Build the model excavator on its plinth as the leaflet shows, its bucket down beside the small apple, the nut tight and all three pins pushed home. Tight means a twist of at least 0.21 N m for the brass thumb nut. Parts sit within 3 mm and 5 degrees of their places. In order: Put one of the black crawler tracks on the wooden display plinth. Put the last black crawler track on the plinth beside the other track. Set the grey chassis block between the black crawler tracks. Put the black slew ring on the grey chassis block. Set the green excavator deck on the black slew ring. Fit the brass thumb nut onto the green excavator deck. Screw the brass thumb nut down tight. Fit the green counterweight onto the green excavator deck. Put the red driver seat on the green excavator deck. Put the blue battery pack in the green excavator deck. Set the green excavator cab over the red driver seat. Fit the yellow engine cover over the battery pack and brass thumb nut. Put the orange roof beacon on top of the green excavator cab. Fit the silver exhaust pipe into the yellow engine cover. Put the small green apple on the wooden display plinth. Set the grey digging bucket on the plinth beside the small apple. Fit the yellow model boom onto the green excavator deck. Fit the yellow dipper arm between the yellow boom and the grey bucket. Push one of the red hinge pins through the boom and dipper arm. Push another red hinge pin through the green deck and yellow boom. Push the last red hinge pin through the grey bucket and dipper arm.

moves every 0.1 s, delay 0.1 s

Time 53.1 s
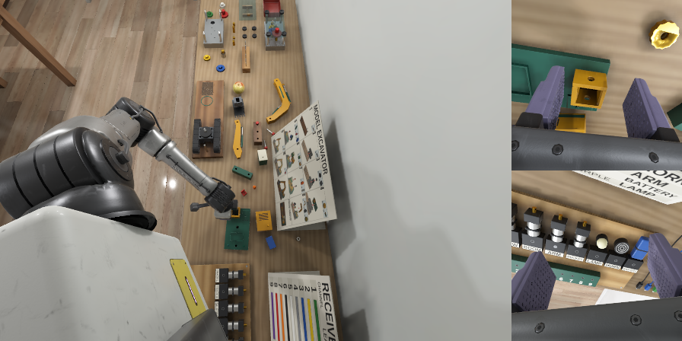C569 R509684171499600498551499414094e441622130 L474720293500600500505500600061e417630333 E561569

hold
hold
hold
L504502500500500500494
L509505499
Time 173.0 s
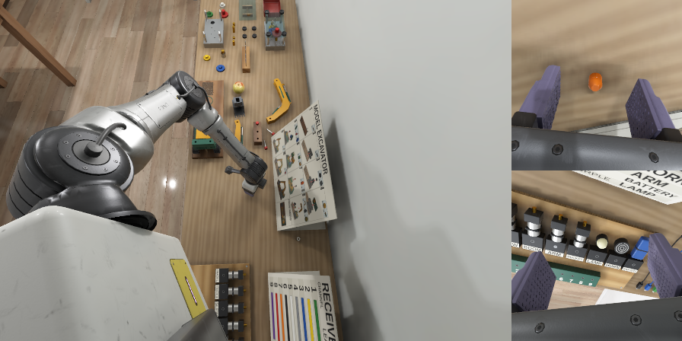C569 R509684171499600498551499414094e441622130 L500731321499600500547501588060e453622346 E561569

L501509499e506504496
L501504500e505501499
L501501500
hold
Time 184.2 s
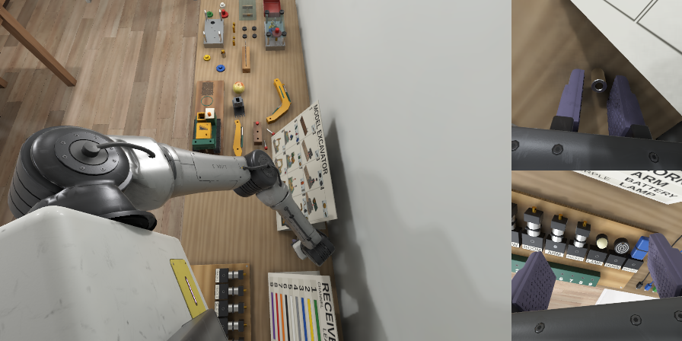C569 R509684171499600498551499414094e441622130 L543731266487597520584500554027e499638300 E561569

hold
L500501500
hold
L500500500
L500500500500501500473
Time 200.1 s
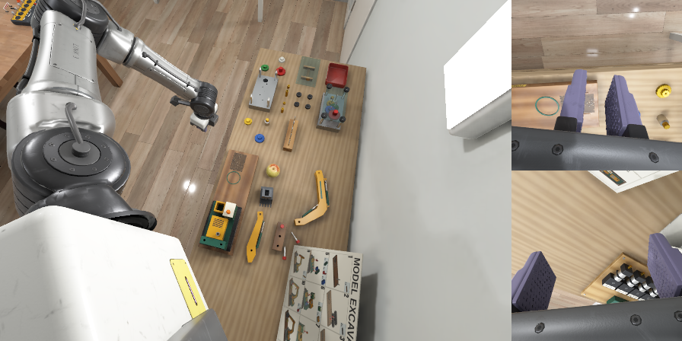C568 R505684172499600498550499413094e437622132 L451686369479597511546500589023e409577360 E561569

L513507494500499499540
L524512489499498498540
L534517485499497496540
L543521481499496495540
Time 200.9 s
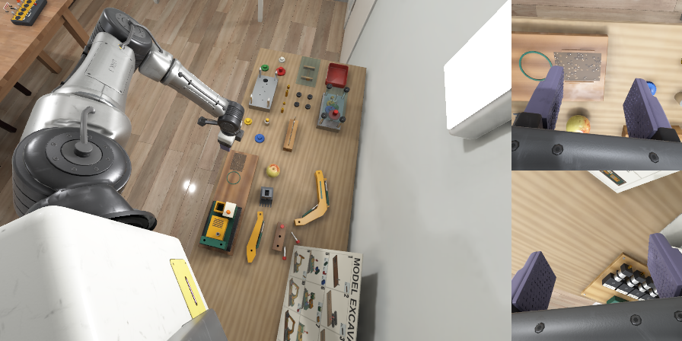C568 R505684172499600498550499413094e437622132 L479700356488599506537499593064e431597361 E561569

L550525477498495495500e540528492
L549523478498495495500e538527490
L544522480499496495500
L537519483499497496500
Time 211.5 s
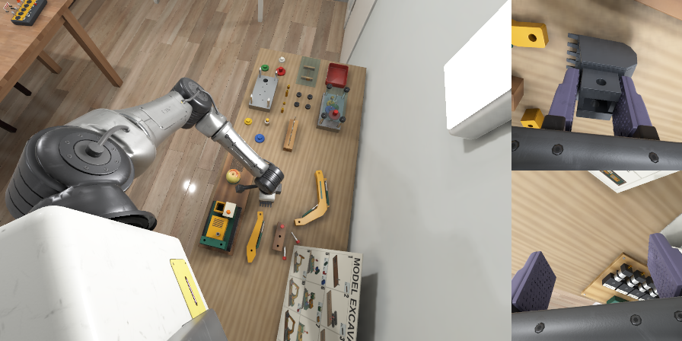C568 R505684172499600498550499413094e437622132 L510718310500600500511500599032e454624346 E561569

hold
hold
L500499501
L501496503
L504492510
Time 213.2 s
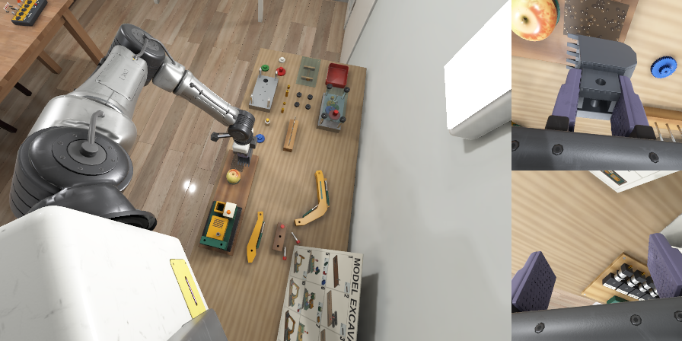C568 R505684172499600498550499413094e437622132 L484703350500600500524500597032e428598360 E561569

L486517499500501501500
L494518499
L498514499
L500508500
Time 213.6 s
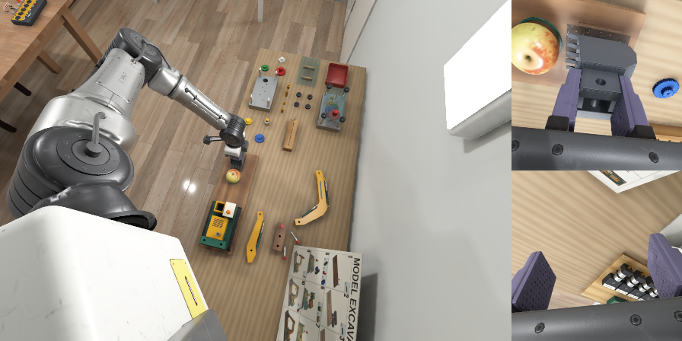C568 R505684172499600498550499413094e437622132 L480710349500600500525500597032e428601359 E561569

hold
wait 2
L500501500
L500503500
L500504500
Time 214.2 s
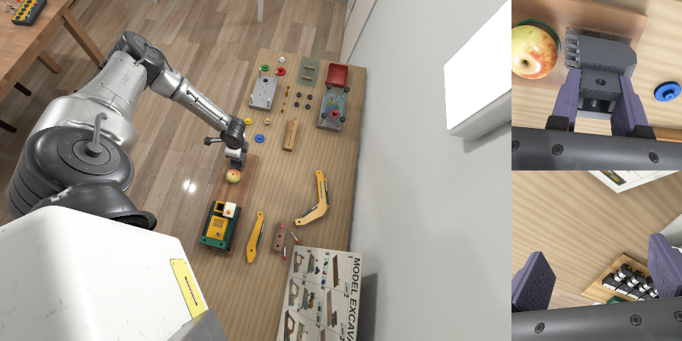C568 R505684172499600498550499413094e437622132 L480711350500600500525500597032e429602359 E561569

L500504500
L500505500
L500505500
L500503500
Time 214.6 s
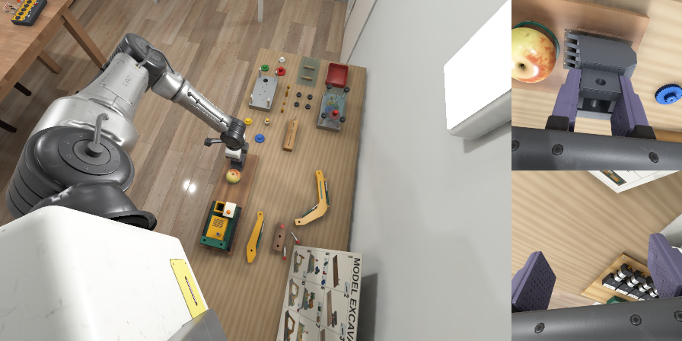C568 R505684172499600498550499413094e437622132 L480713349500600500525500597032e430603358 E561569

L500500500
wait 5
L500500500500500500526
hold
hold
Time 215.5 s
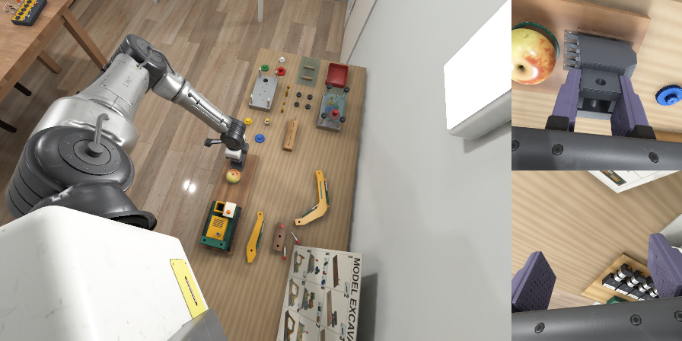C568 R505684172499600498550499413094e437622132 L480713349500600500525500597032e430603358 E561569

hold
hold
hold
hold
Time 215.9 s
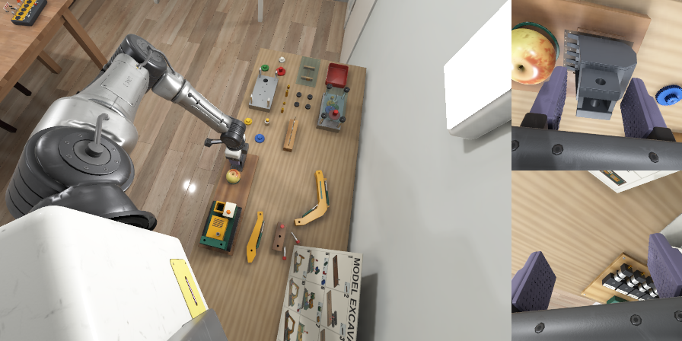C568 R505684172499600498550499413094e437622132 L480713349500600500525500597058e430603358 E561569

hold
hold
L501496500
L501492499500501500500
L505487496500506500500
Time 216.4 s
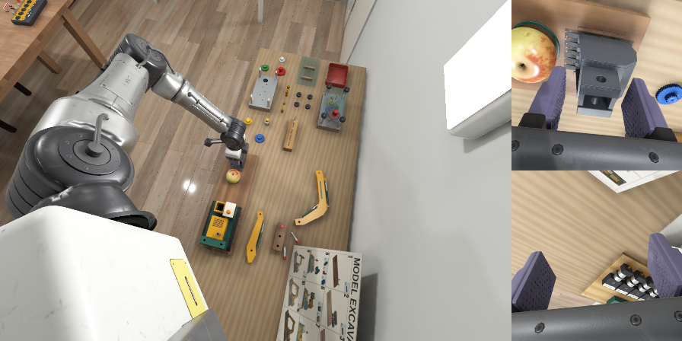C568 R505684172499600498550499413094e437622132 L481711349500600500525500597058e429602359 E561569

L512484491500511500500
L522485484500519500500
L530489478499527500500
L538497472499534500500
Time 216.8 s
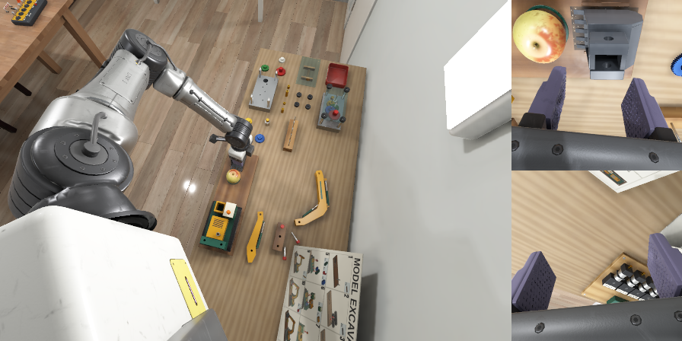C568 R505684172499600498550499413094e437622132 L491705341500600499557501582058e433602359 E561569

L542505469500539500500
L545510467500541500500
L545512467499541500500e550516490
L544512467499541500500e552514487
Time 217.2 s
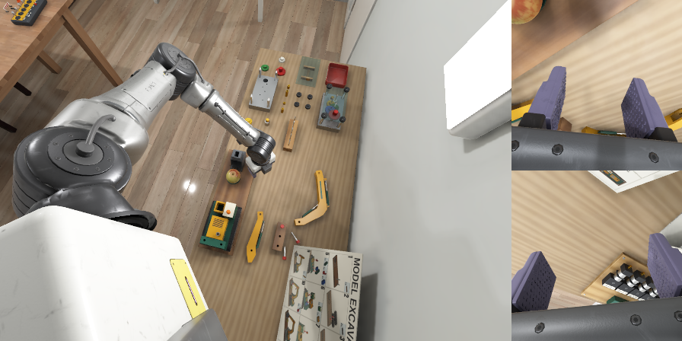C568 R505684172499600498550499413094e437622132 L511710327499600499594501533058e452610356 E561569

L544512468500541499500e551514483
L544513467500540499500e551513479
L545513467500540499500
L545512467500541500500
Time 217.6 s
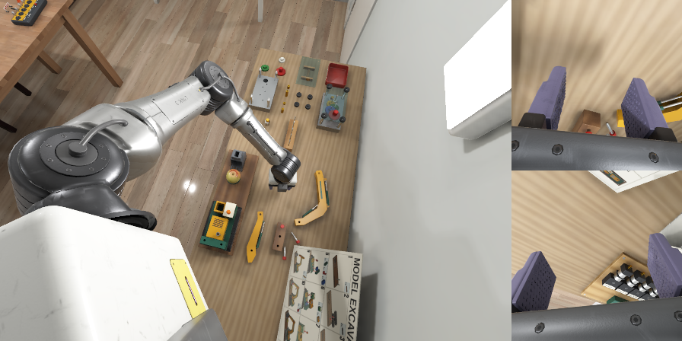C568 R505684172499600498550499413094e437622132 L528715314500600499598500480058e475615347 E561569

L544512467500541500500
L544512468500540499500
L541512469500538499500
L535510474500532500500
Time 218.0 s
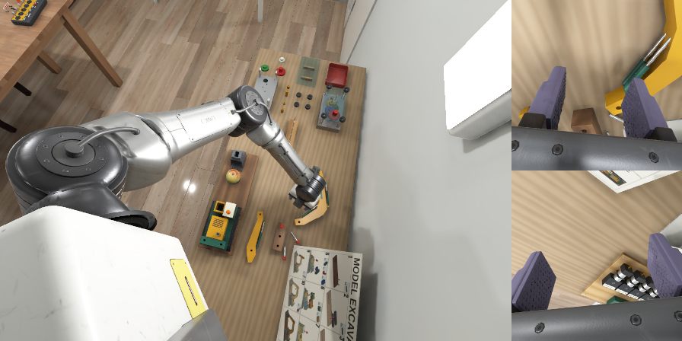C568 R505684172499600498550499413094e437622132 L546720300499600499569500428058e494619331 E561569

L529507479500526500500
L520505486500519499500
L512504491500512499500
L505502496
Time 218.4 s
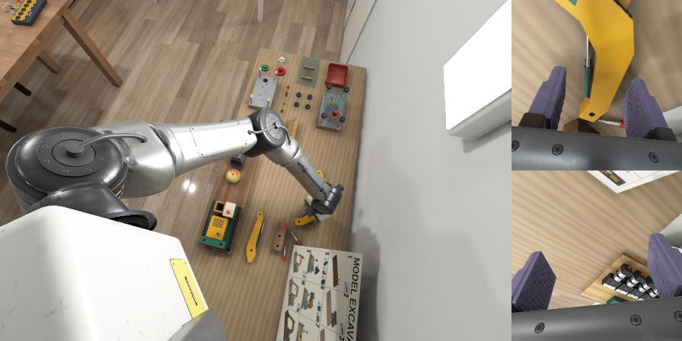C569 R505684172499600498550499413094e437622132 L556723293500600499545500411058e502622321 E561569

hold
hold
hold
L496502498
L492505495500501500500
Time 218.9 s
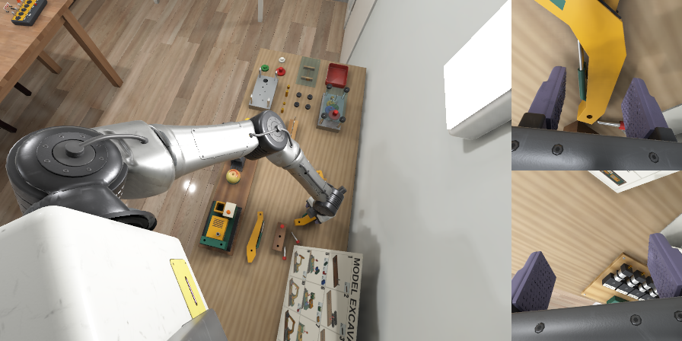C568 R505684172499600498550499413094e437622132 L556723293500600499544500410058e502622321 E561569

L488510494
L488513494e499505496
L491516495e500507492
L495516496e498510490
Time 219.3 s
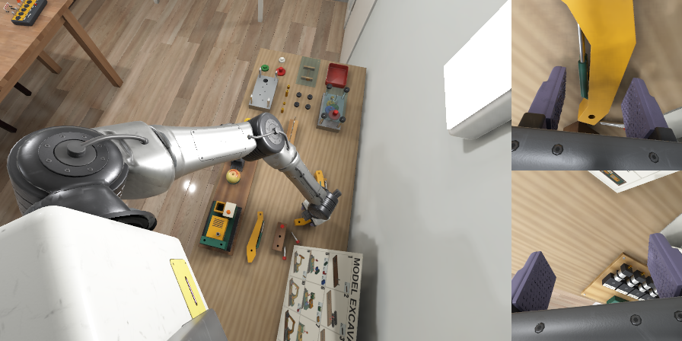C568 R505684172499600498550499413094e437622132 L551728290500600499543500410058e501624319 E561569

L496513497
L497509499
L499504500
hold
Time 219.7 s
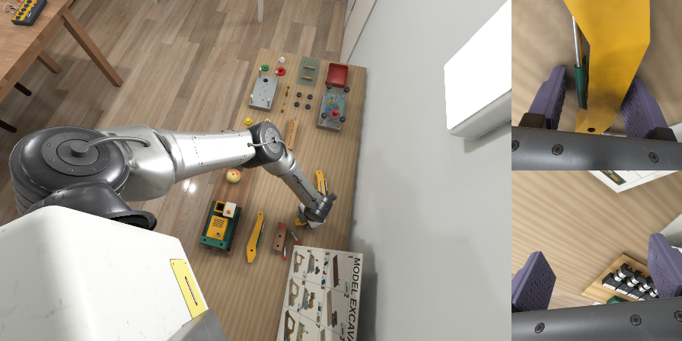C568 R505684172499600498550499413094e437622132 L550733289500600499543500410058e500627316 E561569

hold
L500500500
L500500500501500500471
hold
L500500500500500500500
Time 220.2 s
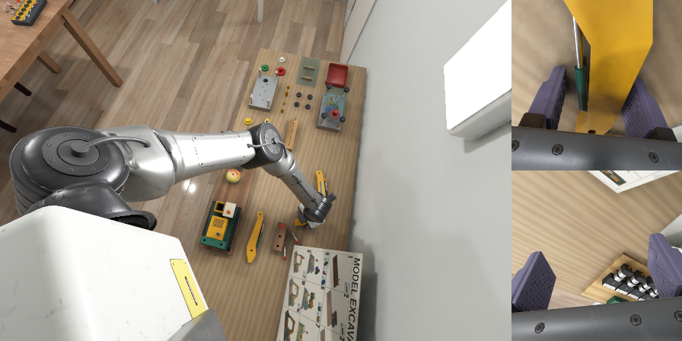C568 R505684172499600498550499413094e437622132 L550733289500600500544500410058e500627316 E561569

hold
hold
hold
hold
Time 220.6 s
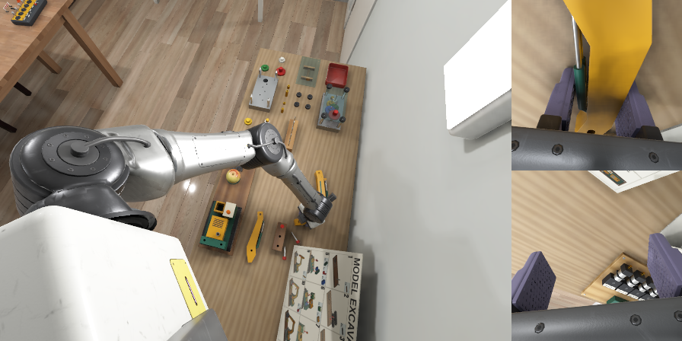C568 R505684172499600498550499413094e437622132 L550733289500600500544500410040e500627316 E561569

L498496502501500500500
L496492505503501500500
L489486512507502499500
L480480519512503498500
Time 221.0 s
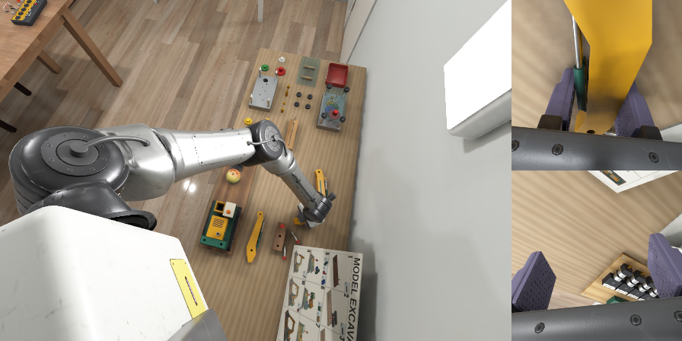C569 R505684172499600498550499413094e437622132 L548730291500600503543503410039e500624321 E561569

L469475527518505497500
L461471532522506494500
L455469531523508490500
L453468528523509487500e464493532
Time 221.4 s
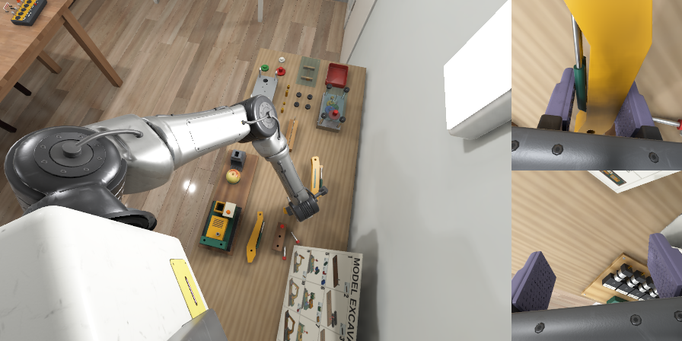C568 R505684172499600498550499413094e437622132 L534719303510595530537525410039e493616336 E561569

L452468523520510482500e447503531
L451467518516512478500e435506529
L451466512512513475500e433502526
L452465506507514473500e439496521
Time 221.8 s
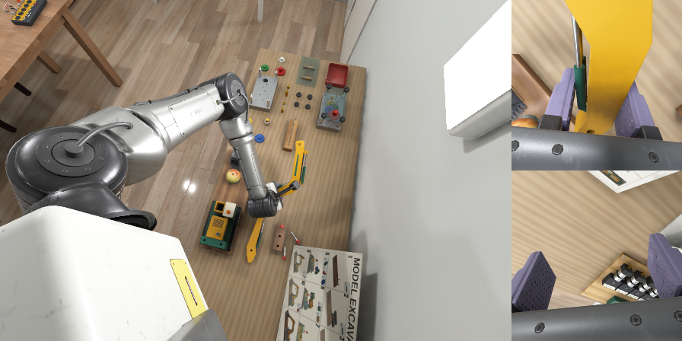C568 R505684172499600498550499413094e437622132 L513704312542576549532539413039e468616349 E561569

L453466498501516471500e444490518
L452467492496517470500e447487515
L451468486491519471500e450486511
L450471480486521471500e455487507
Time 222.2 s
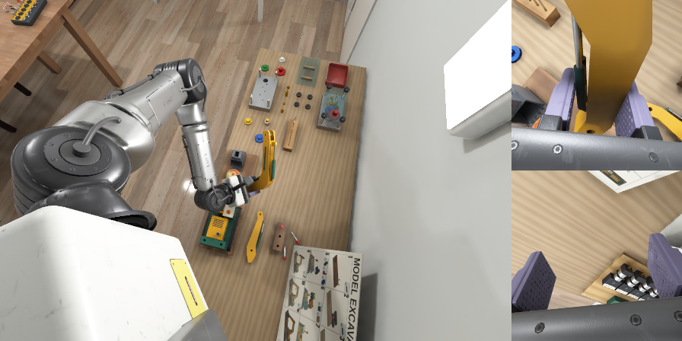C568 R505684172499600498550499413094e437622132 L490687309583547530523521405039e445611356 E561569

L451479475481521473500e455494500
L452490471478522476500e456503493
L457503471479521480500e465513487
L464514473481518484500e477522482
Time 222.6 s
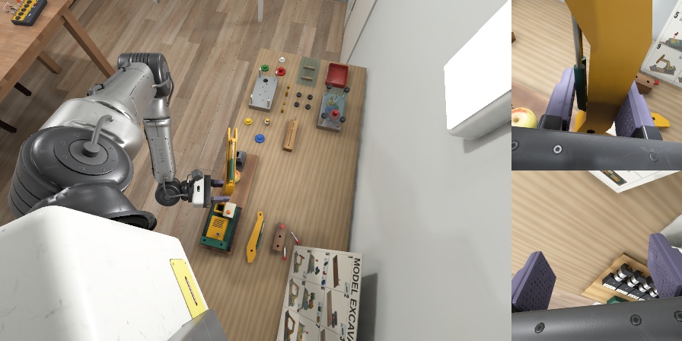C568 R505684172499600498550499413094e437622132 L472681300598519496498490401039e427611354 E561569

L477519477485514489500e488525481
L488518482490510493500e495522483
L497513489494505496500e498515488
L502509494e498509493
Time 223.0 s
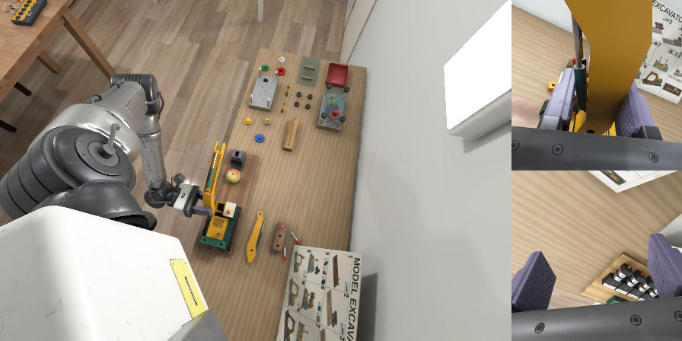C569 R505684172499600498550499413094e437622132 L463688290597500475476471407039e424620347 E561569

L503505498500501500500e498504497
hold
hold
hold
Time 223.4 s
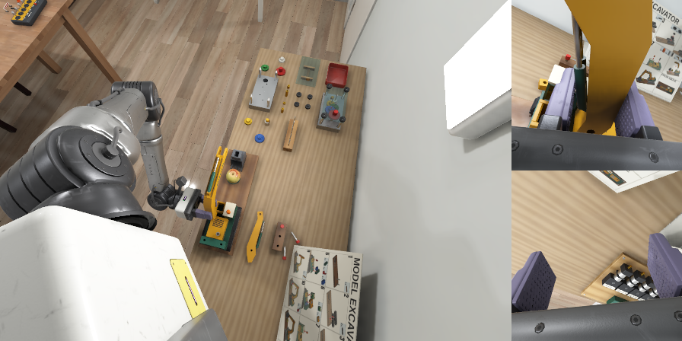C568 R505684172499600498550499413094e437622132 L464690290597500474476471408039e423621346 E561569

L502500503500500498500
L504500507499500496500e497501499
L506500513498499494500e495502497
L507500516498499492500
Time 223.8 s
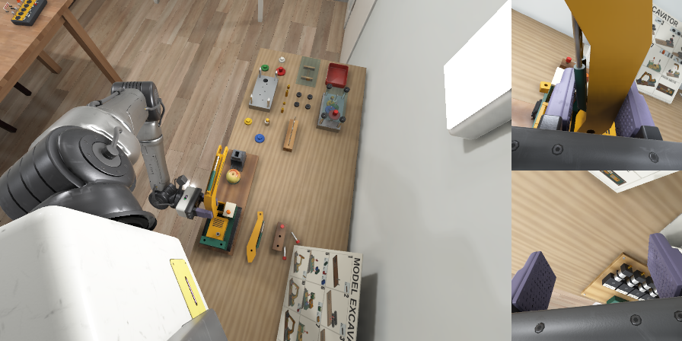C568 R505684172499600498550499413094e437622132 L465690292597496475475471408039e422622346 E561569

L507501515498500492500
L507502512498500494500
L503503508499499497500
L501503503
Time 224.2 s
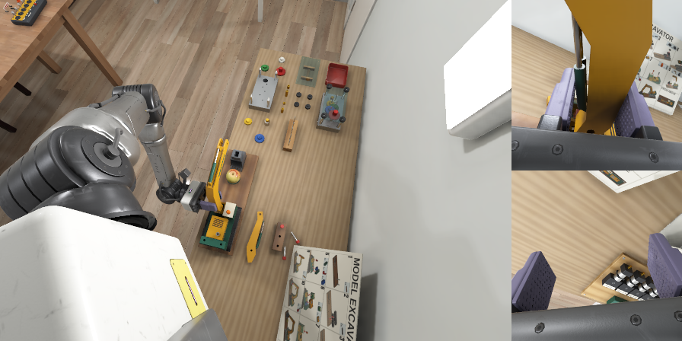C568 R505684172499600498550499413094e437622132 L468690298596485476472471409039e424624345 E561569

L500501501500500499500
hold
L500500500
hold
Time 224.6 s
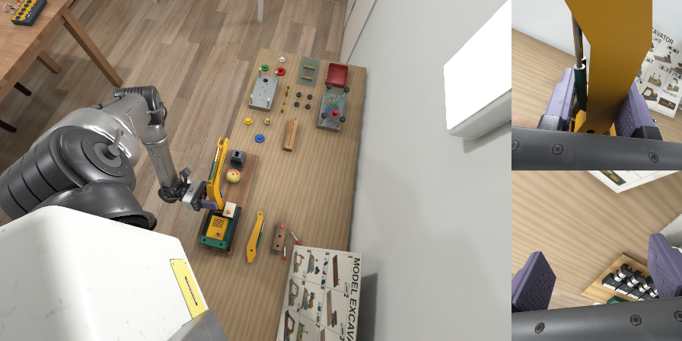C568 R505684172499600498550499413094e437622132 L468691298596484476472471409039e424624344 E561569

hold
L500502500
L500503500
L500503500
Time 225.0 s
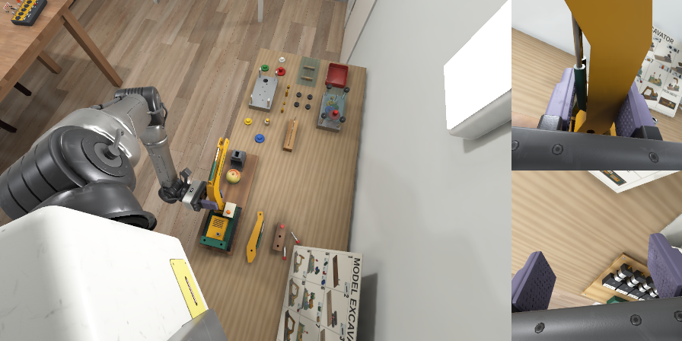C568 R505684172499600498550499413094e437622132 L468692298596484476472471409039e424625344 E561569

L500503500
L499502501
L498501501500500501500
L499501500501500502500
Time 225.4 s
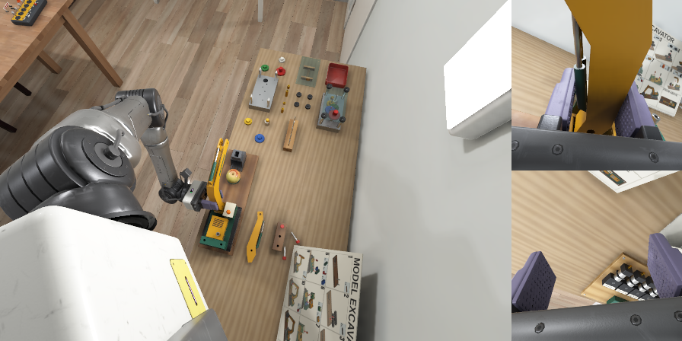C568 R505684172499600498550499413094e437622132 L468693298596485476472470409039e424625343 E561569

L501502500501500504500
L502503500501500506500
L502503500502500507500
L502504499502500506500
